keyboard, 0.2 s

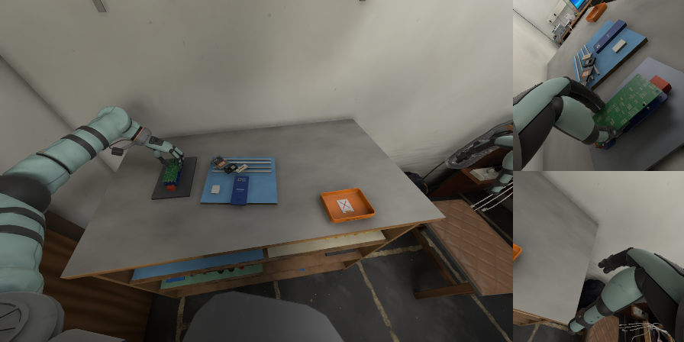R 482 293 248, 0 100 0, 15 0 99, 81, tips 13 -10 103, 18 89 104, 3 90 105. L -323 455 444, 3 100 -2, -100 3 -9, 32, tips 13 -18 104, 18 -62 105, 3 -64 105. Base. Head 8 41. Camera 510, -1 75 66, 100 2 0

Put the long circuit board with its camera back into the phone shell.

L> a1 f4 x15
